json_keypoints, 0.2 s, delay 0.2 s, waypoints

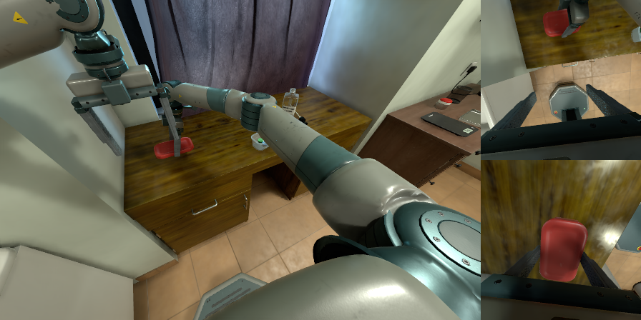R 770 -4 847, 0 26 -96, -100 -3 0, 97. L 521 41 1084, 0 0 -100, 0 -100 0, 128. Camera 129 -35 1352, 62 -30 -73, -44 -90 0
{"right": {"points": [770.6, -35.5, 962.7, 828.5, -2.2, 847.2, 711.8, -5.8, 846.7]}, "left": {"points": [521.1, 40.8, 1203.8, 521.0, -33.2, 1083.8, 520.9, 114.8, 1083.8]}}

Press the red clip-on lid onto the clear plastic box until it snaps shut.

{"right": {"points": [751.7, -132.3, 1002.5, 805.1, -99.1, 887.2, 698.3, -99.6, 887.1]}, "left": {"points": [521.0, 40.1, 1203.8, 521.1, -33.8, 1083.7, 520.9, 114.2, 1083.9]}}
